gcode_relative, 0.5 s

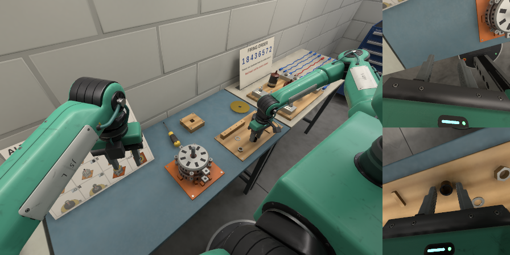R 412 -250 22, 0 1 -100, 6 100 1, 38. L 428 351 295, 0 0 -100, -38 -92 0, 46. Base. Camera 112 369 700, 57 -41 -71, -58 -82 1

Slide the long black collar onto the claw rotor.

T1 G91 G1 X-0.3 Y0.9 Z16.4 A0.0 B0.0 C0.0 S0.3
T2 G91 G1 X0.3 Y0.1 Z-0.2
